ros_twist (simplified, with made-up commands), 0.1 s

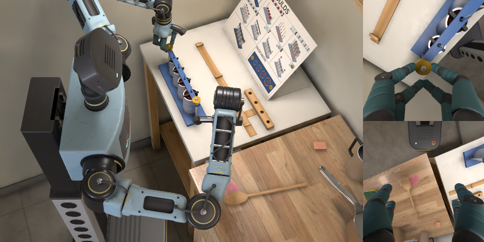R 410 -17 268, 0 0 -100, 0 100 0, 112, tips 19 -66 131, 19 66 131, -19 66 131, -19 -66 131. L 228 483 136, 0 0 -100, -51 -86 0, 23, tips 19 19 130, 19 -20 130, -19 -5 130, -19 5 130. Base. Camera 276 -747 1550, 1 53 -85, 100 -1 0

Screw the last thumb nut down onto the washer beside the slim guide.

right_twist: {linear: {x: 0.000, y: 0.000, z: 0.000}, angular: {x: 0.00, y: 0.00, z: 0.00}}
right_gripper: {position: 0.112}
right_thumb: {thumb_x: 0.000, thumb_y: 0.000, thumb_z: 0.000}
right_index: {index_x: 0.000, index_y: 0.000, index_z: 0.000}
right_middle: {middle_x: 0.000, middle_y: 0.000, middle_z: 0.000}
right_ring: {ring_x: 0.000, ring_y: 0.000, ring_z: 0.000}
left_twist: {linear: {x: 0.005, y: 0.010, z: -0.001}, angular: {x: 0.00, y: 0.00, z: -0.54}}
left_gripper: {position: 0.008}
left_thumb: {thumb_x: 0.000, thumb_y: 0.000, thumb_z: 0.000}
left_index: {index_x: 0.000, index_y: 0.000, index_z: 0.000}
left_middle: {middle_x: 0.000, middle_y: 0.000, middle_z: 0.000}
left_ring: {ring_x: 0.000, ring_y: 0.000, ring_z: 0.000}
cmd_vel: {linear: {x: 0.000, y: 0.000}, angular: {z: 0.00}}
